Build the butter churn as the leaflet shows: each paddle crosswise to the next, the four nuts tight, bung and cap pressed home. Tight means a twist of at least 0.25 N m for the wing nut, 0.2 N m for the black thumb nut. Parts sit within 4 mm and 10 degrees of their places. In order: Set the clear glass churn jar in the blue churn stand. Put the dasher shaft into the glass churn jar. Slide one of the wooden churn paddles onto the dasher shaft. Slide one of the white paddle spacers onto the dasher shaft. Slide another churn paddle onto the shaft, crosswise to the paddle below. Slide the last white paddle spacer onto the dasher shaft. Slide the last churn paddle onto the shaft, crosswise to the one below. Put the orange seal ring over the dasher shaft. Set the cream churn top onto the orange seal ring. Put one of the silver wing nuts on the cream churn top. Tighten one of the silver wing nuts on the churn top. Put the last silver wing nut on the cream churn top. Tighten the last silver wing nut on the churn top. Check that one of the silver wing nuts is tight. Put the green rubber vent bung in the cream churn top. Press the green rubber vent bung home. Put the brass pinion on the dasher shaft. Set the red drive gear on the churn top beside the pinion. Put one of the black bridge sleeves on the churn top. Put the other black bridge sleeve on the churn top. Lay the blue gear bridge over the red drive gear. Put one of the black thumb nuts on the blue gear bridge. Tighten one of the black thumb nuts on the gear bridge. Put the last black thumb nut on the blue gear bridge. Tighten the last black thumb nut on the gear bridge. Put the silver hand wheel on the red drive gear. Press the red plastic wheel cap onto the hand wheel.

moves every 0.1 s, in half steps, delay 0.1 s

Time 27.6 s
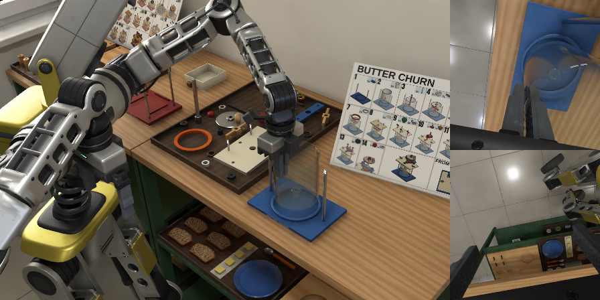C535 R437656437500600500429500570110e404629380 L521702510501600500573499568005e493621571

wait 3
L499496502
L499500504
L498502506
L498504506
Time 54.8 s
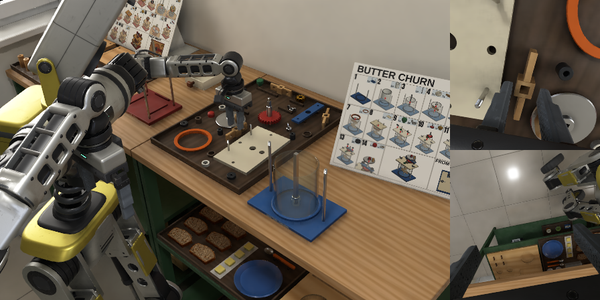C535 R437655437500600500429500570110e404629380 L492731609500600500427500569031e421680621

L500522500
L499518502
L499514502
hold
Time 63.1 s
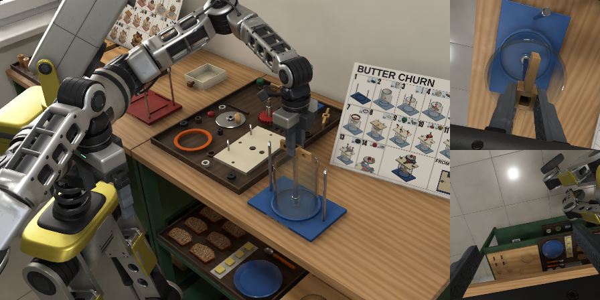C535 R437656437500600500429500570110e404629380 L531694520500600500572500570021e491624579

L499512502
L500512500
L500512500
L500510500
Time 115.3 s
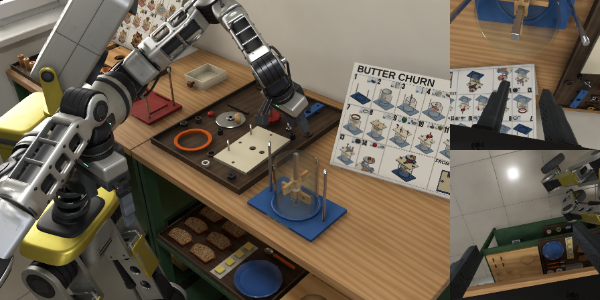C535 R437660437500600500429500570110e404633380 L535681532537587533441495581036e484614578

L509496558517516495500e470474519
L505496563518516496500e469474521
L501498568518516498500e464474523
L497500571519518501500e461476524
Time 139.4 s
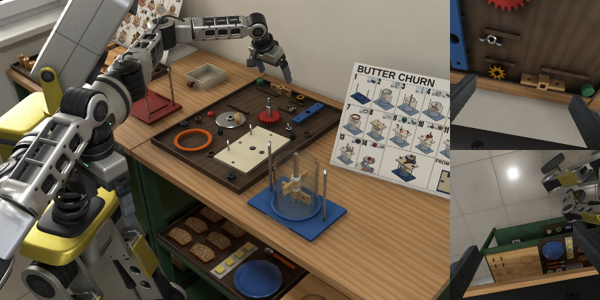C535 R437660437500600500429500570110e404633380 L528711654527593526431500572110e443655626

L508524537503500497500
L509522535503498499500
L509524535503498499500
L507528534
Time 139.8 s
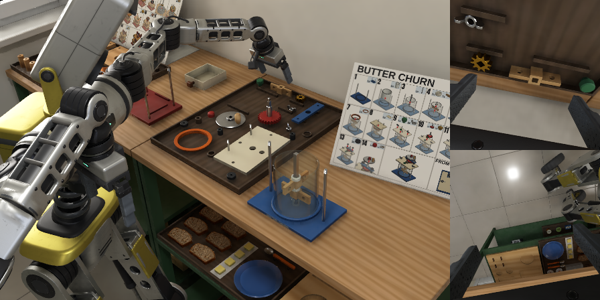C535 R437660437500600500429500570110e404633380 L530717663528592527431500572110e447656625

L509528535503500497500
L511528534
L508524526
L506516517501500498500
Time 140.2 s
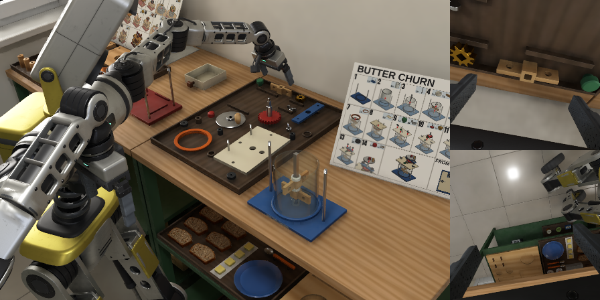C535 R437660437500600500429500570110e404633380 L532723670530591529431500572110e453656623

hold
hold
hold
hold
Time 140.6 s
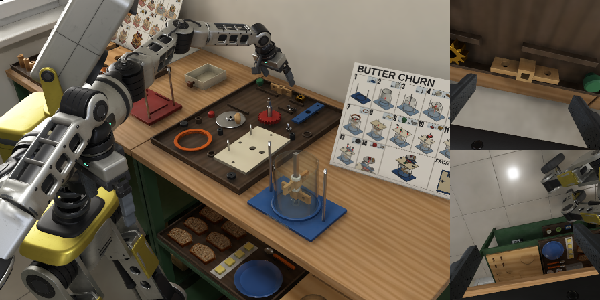C535 R437660437500600500429500570110e404633380 L532724672530591529431500572110e454656623

hold
L502502501
L502504501500498500500
L503506499
L503508499
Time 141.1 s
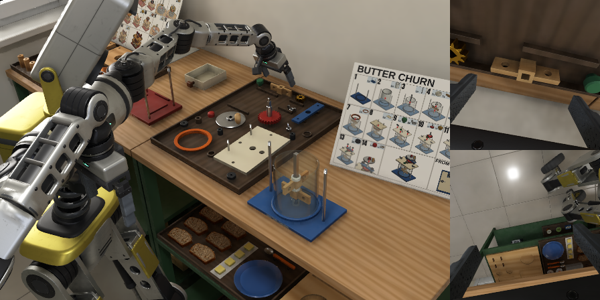C535 R437660437500600500429500570110e404633380 L533725672530591529430500571110e455657622

L502510501
L501510503500498500500
L499508502
L500508500
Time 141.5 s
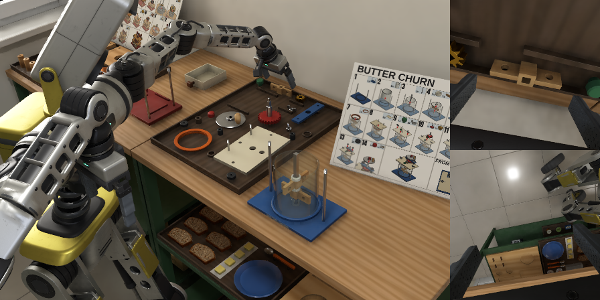C535 R437660437500600500429500570110e404633380 L533727672530591530429500571110e456657622

L502510501
L502510501
L502510501500498500500
L502510501
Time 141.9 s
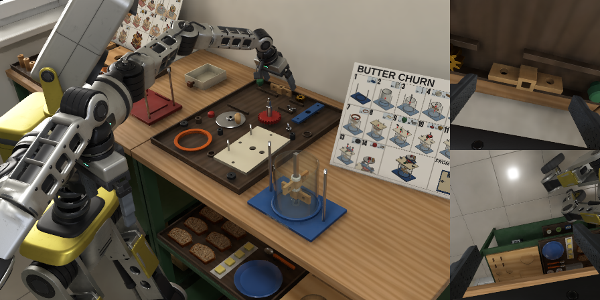C535 R437660437500600500429500570110e404633380 L533729672530591530429500570110e458657621

L502510501
L502508501
L502508501
L499508502
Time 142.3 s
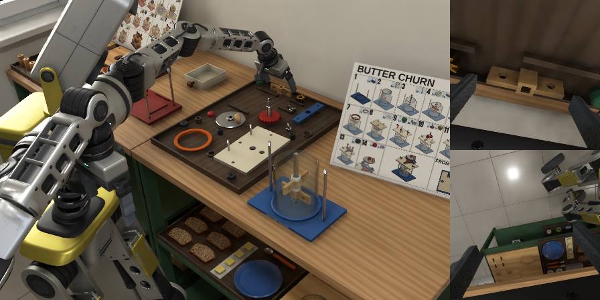C535 R437660437500600500429500570110e404633380 L534731672530591530429500570110e459658620

L499508502
L500508500
L500510500
L500510500
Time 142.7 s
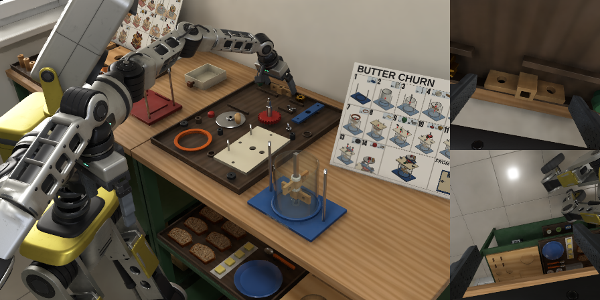C535 R437660437500600500429500570110e404633380 L533733672530591530429500570110e460659620

L500510500
L502508501
L503508499
L500508500
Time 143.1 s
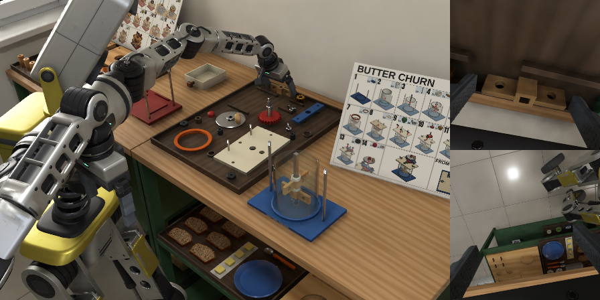C535 R437660437500600500429500570110e404633380 L534735672530591530429500570110e461659619

L499506502
L500504500
hold
hold
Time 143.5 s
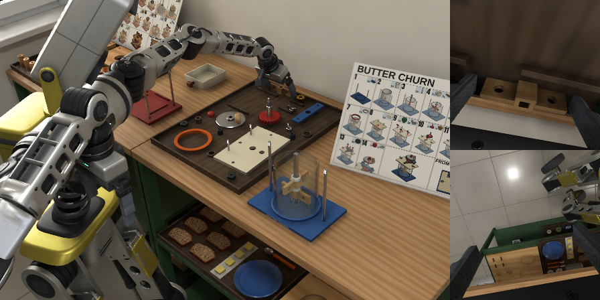C535 R437660437500600500429500570110e404633380 L534736672530591530429500570110e462660619

hold
L500500500500498500460
L500500500500498500460
L500500500500500500460
L500500500500500500490
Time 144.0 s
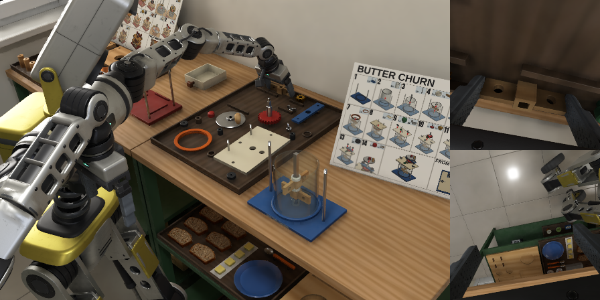C535 R437660437500600500429500570110e404633380 L534736673529591530428500569093e462660619

L500500500500500500490
L500500500500500500490
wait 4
L500490500
L499478497
L499466497
L499460497
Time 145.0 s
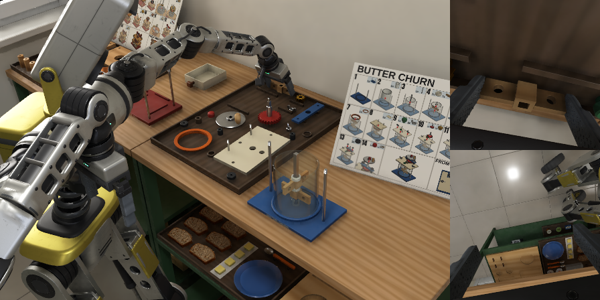C535 R437660437500600500429500570110e404633380 L533733672529591530428500569093e459658620

L496458492
L494458483
L491454467
L491450454
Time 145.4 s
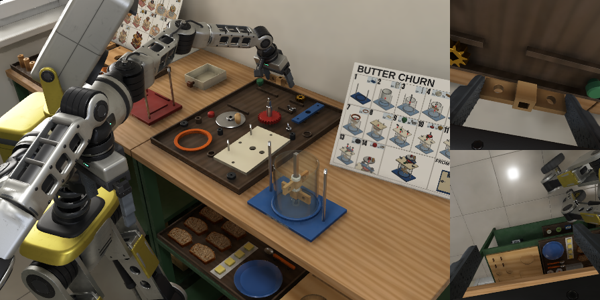C535 R437660437500600500429500570110e404633380 L532723669529591530428500569093e451656623

L488446445e454502515
L486446440
L487448436
L489452432
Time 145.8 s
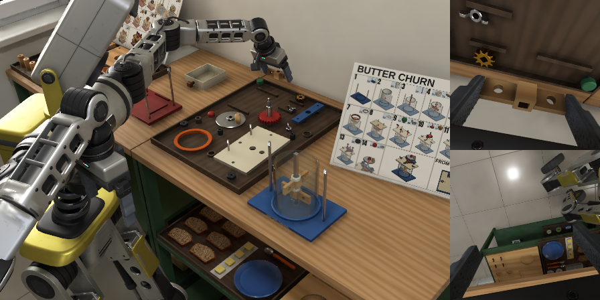C535 R437660437500600500429500570110e404634380 L530711657530590531428500569093e442656626

L493458427
Re501500498 L498464425499502502500e496506501
L500472419
L502480411
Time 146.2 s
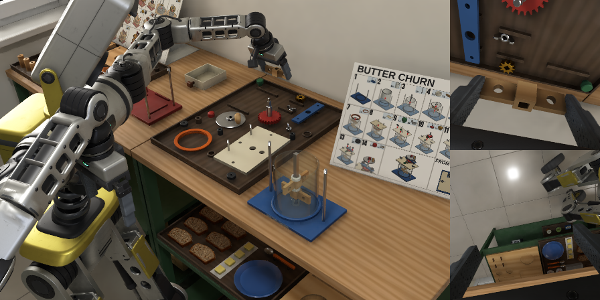C535 R437660437500600500429500570110e405634380 L528702641530591530428500570093e440656627

L504484414
L507480417500502500500
L507480415
L507480415
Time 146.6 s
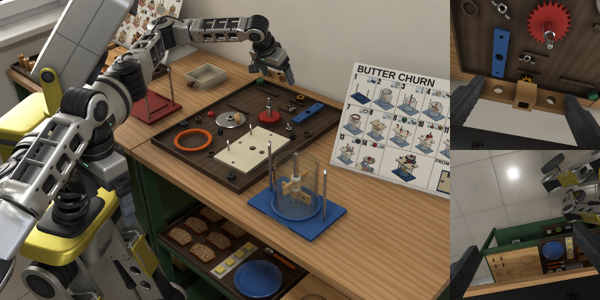C535 R437660437500600500429500570110e405634380 L529698622530590531429500570093e445655625

L505480417
L504478418
L504478418
L507478417498502499500
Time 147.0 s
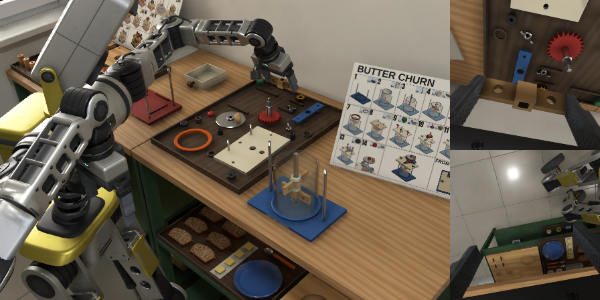C535 R437660437500600500429500570110e405634380 L530693603530590530429500570093e454655623

L507480417
L507480417
L505478415499502502500e557486467
L504476414
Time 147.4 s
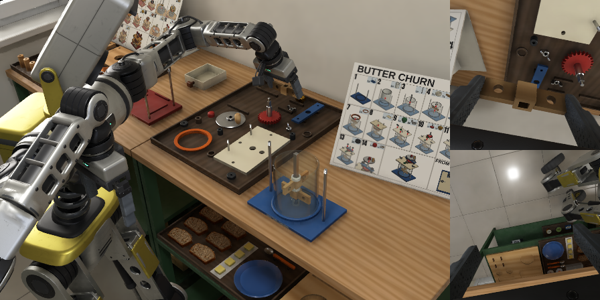C535 R437660437500600500429500570110e404633380 L531688584530591530430500571093e466653617

L503476416
L505478417e554484456
L505480417500502500500
L503482420
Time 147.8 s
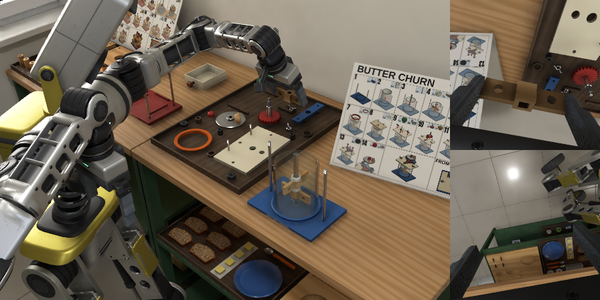C535 R437660437500600500429500570110e404634380 L532683565530591529430500571093e478649607

L502490430
L502498443
L500502453e525486467
L499504457e517476472
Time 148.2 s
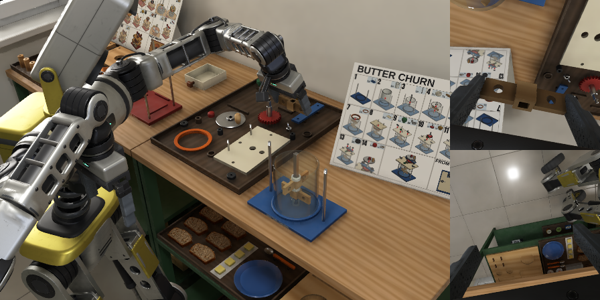C535 R437660437500600500429500570110e404633379 L532681551530591529430500572093e486647597

Re496498501 L497502461
L497502463e513480475
L497504463e511474474
L495506462
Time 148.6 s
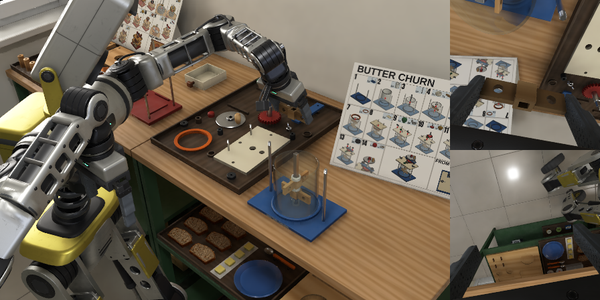C535 R437660437500600500429500570110e404633380 L532682542530591529430500572093e489642592

L497504461e515484471
L499506461
L500508460
L500508460e512490466
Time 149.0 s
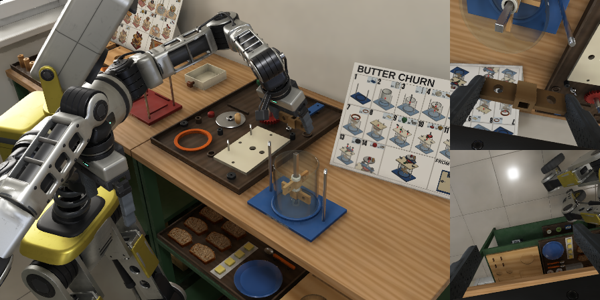C535 R437660437500600500429500570110e404633379 L531683533530591529430500572093e493640585

L499506461e508478467
L496504464
L496504464
L497504463
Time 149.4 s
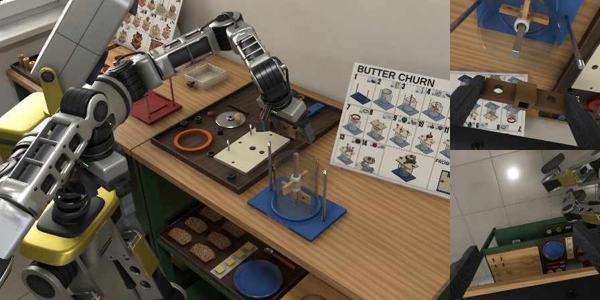C535 R437660437500600500429500570110e404633380 L531684525530591529430500572093e495637577

L498504470
L499504480
L502502490
hold
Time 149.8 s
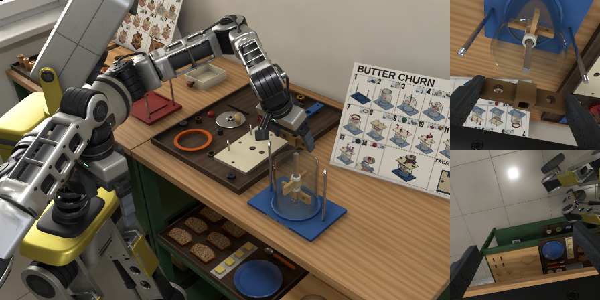C535 R437660437500600500429500570110e404633380 L530685519530591529431500572093e496637573

L500500500
hold
hold
L499504502
L499508502
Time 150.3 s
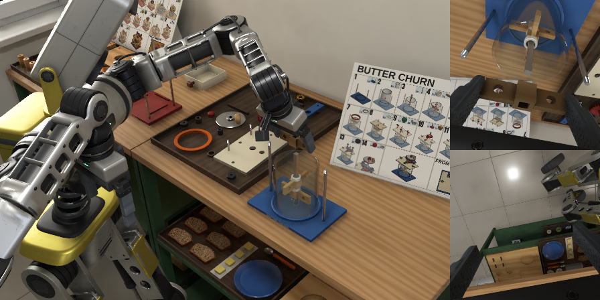C535 R437660437500600500429500570110e404633380 L530686519530591529431500572093e496637573

L499512502
L499514502
L501516503
L501514503
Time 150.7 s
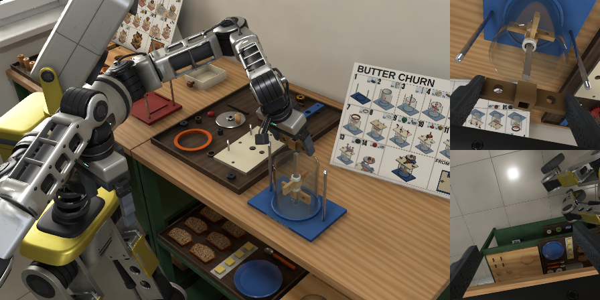C535 R437660437500600500429500570110e404633380 L530689519530591529431500572093e496638573

L500512500
L501510498
L501508498
L501506498
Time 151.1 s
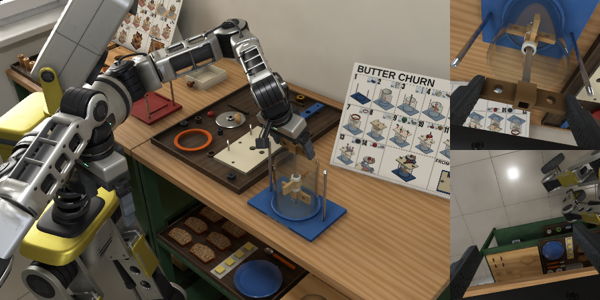C535 R437660437500600500429500570110e404633380 L530691519530591529431500572093e497639573

hold
L500502500
hold
hold
hold
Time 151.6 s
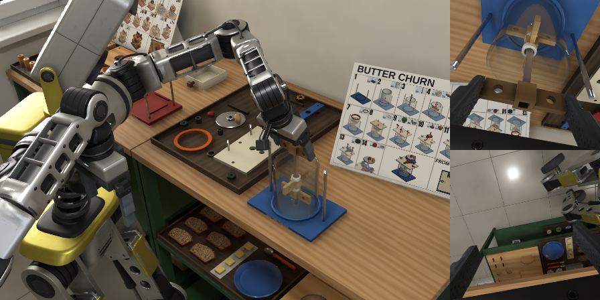C535 R437660437500600500429500570110e404633380 L530692519530591529431500572093e497640573

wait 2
L502502501
L501504503
L501506503
L500506500
hold
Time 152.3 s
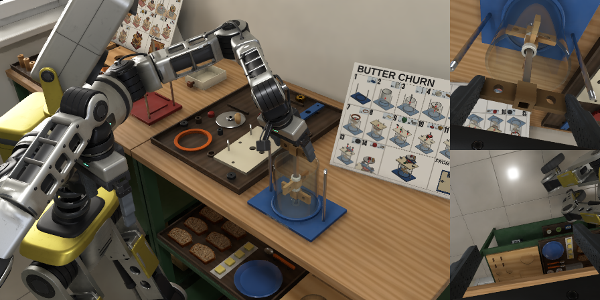C535 R437660437500600500429500570110e404633380 L531693520530591529431500572093e497640574

L498504499
L500506500
L499508502
L500500500
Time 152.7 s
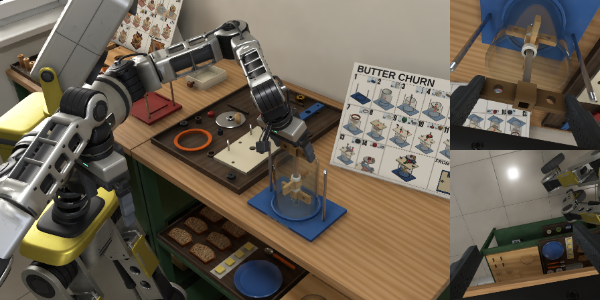C535 R437660437500600500429500570110e404633380 L531693520531591529431500572093e497640574

hold
hold
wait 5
L502498501
hold
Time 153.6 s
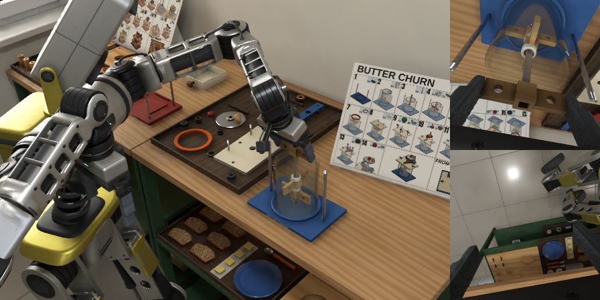C535 R437660437500600500429500570110e404633380 L531693520530591529431500572093e497640574

hold
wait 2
L500502500
hold
L500504500
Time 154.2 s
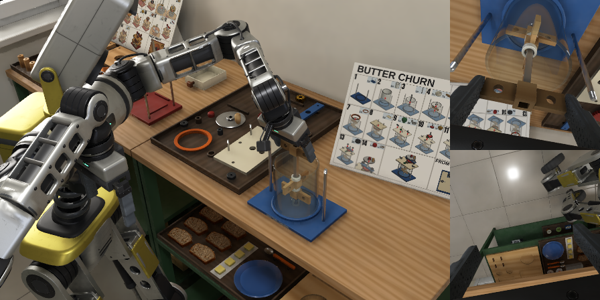C535 R437660437500600500429500570110e404633380 L531693520530591529431500572093e497640574

L500506500
L498506499
L499504497
L501504498
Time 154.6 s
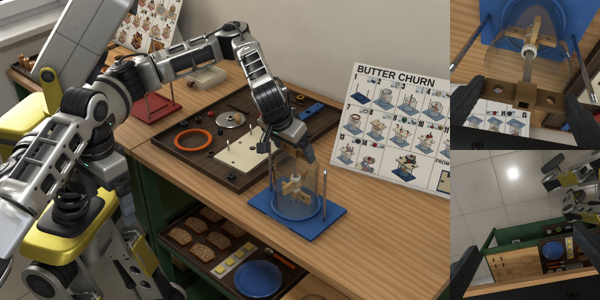C535 R437660437500600500429500570110e404633380 L531694519530591529431500572093e497641573

L502506501
L502510501
L502510501
L500510500
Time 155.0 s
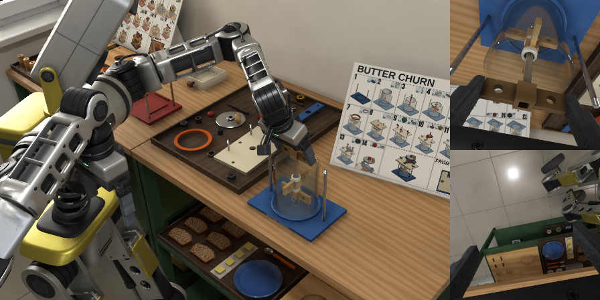C535 R437660437500600500429500570110e404633380 L531696519530591529431500572093e497642573

L500512500
L500512500
L500512500
L498510499
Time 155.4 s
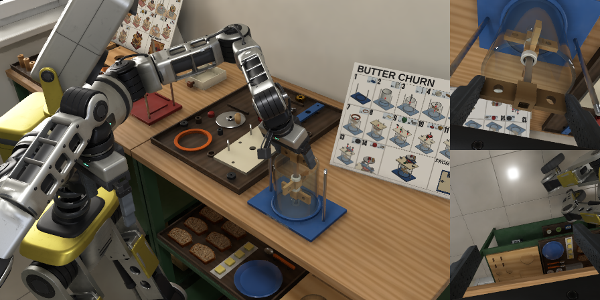C535 R437660437500600500429500570110e404633380 L531698519530591529431500572093e497643573

L498508499
hold
L500502500
hold
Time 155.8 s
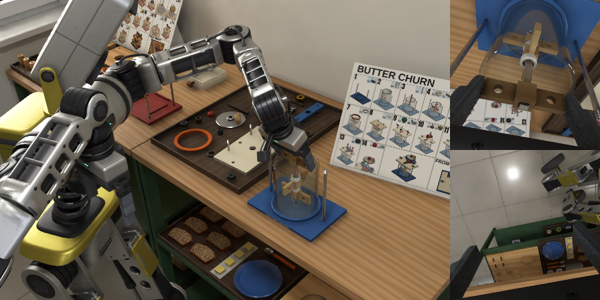C535 R437660437500600500429500570110e404633380 L531700519530591529431500572093e497644573

hold
L500500500500500500514
L500500500500500500511
hold
hold
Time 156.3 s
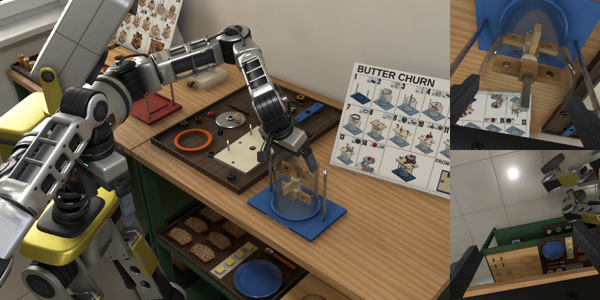C535 R437660437500600500429500570110e404633380 L531700519530591529431500572104e497644573

hold
hold
hold
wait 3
L500480500
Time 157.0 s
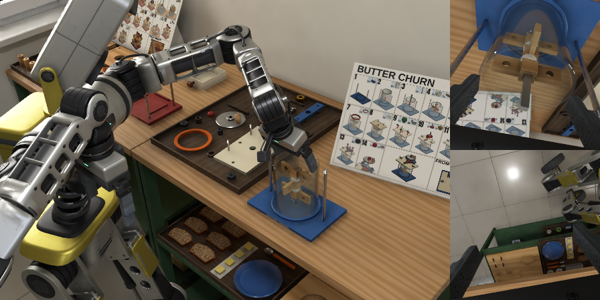C535 R437660437500600500429500570110e404633380 L531700519530591529431500572104e497644573

L499460502500500500503
L494448511
L487448523499498502488
L475460544494494504500
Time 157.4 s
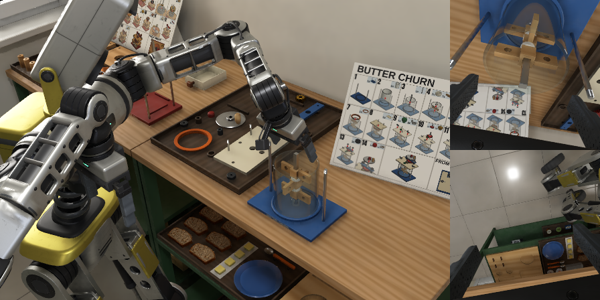C535 R437660437500600500429500570110e404633380 L529689522530591529430500572095e496640576

L462478563492490505493e471494568
L456494573493490508500
L456502575493490508493
L456502575491488507500
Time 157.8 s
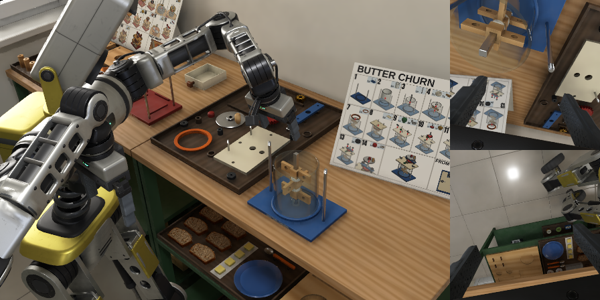C535 R437660437500600500429500570110e404633380 L520687537523594525425501566081e488641593

L457498576491490507492
L459500577493490508500
L459506577493490508493
L457508576492490510500
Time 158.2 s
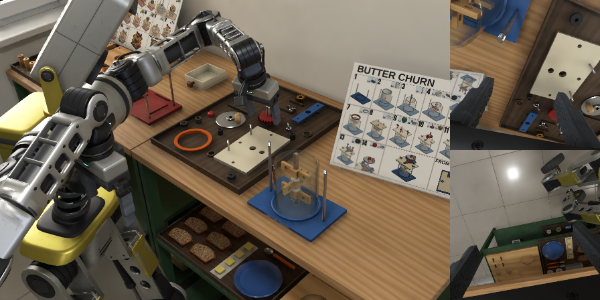C535 R437660437500600500429500570110e404633380 L511687554516597520420501560066e475646609

L454510575491488507492
L452520572492486505500
L452528568492486505491
L451530563492486505500
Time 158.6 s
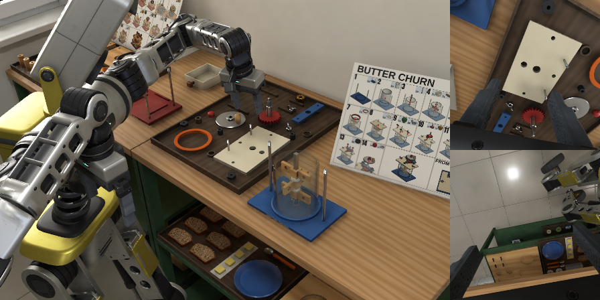C535 R437660437500600500429500570110e404633380 L501691570510599514415501552049e457654621

L449532558492484505492e411538529
L445534559492484505500
L439536561492484505492
L441536557492484505500e393518508
